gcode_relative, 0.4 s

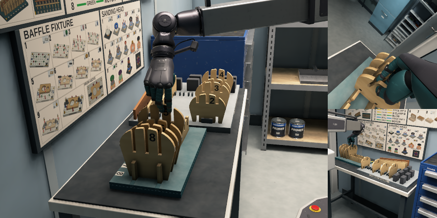R 766 315 174, -1 -5 -100, 1 100 -5, 4, tips 13 37 122, 23 57 121, 1 54 122, -8 28 64, -17 31 57. Base. Camera 625 1204 518, 16 -92 -36, -99 -15 -4

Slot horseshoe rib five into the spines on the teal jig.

G91 G1 X0.2 Y0.1 Z-2.9 A0.0 B0.0 C0.0 S0.0
